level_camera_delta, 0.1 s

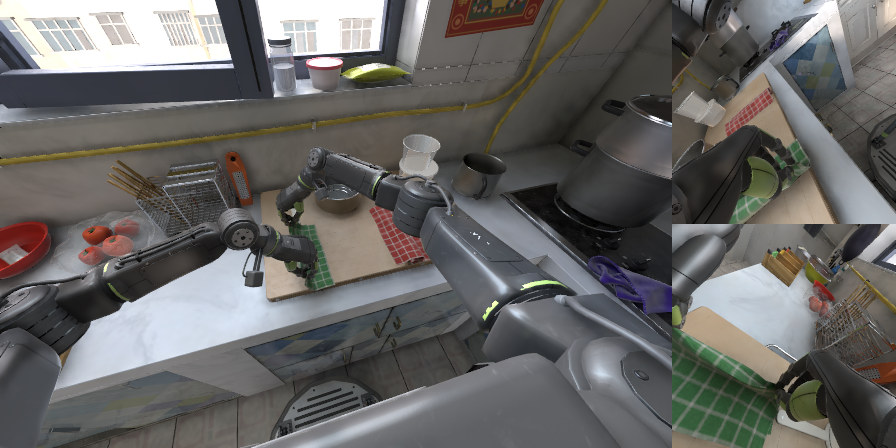R -134 525 480, 0 100 0, -98 0 -20, 0, tips 18 47 122, 21 60 126, 3 47 121, -10 43 56, -22 42 51. L -81 521 293, 0 100 0, -96 0 -27, 0, tips 18 -46 122, 25 -57 126, 3 -48 122, -10 -43 56, -22 -42 51. Base. Head -15 48. Camera 604, 0 74 67, 100 0 0

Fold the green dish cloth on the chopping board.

R489508497500500500500t501525486i499479492m502494497r500500500l500500500 L488510496500500500500t502475486i495518492m502507495r500500500l501501501 B500500500 E499500
